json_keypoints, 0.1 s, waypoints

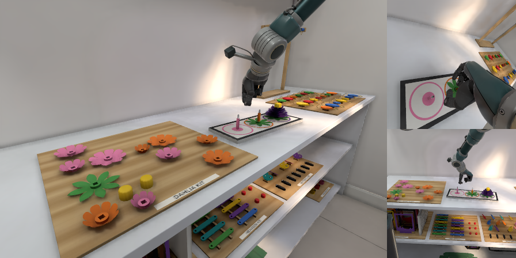R 351 -518 90, 8 5 -100, 49 -87 -1, 17, tips 17 25 107, 17 69 108, 6 44 75, -10 41 66, -21 39 59. Base. Camera 100 158 261, 54 -77 -35, -82 -57 -2
{"arm": {"points": [341.4, -524.6, 209.7, 342.1, -502.0, 90.4, 360.3, -534.1, 90.1], "thumb": [16.8, 24.5, 106.7], "index": [17.2, 69.4, 107.9], "middle": [6.2, 43.5, 74.7], "ring": [-9.7, 40.5, 66.0], "little": [-20.9, 39.5, 59.2]}, "base": [0.0, 0.0, 0.000]}

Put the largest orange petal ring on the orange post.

{"arm": {"points": [375.7, -469.6, 208.3, 375.9, -446.2, 89.1, 395.3, -478.3, 88.7], "thumb": [16.7, 24.1, 107.2], "index": [17.2, 69.4, 107.8], "middle": [6.2, 43.5, 74.5], "little": [-21.6, 39.3, 59.4]}, "base": [-0.4, 0.0, 0.000]}
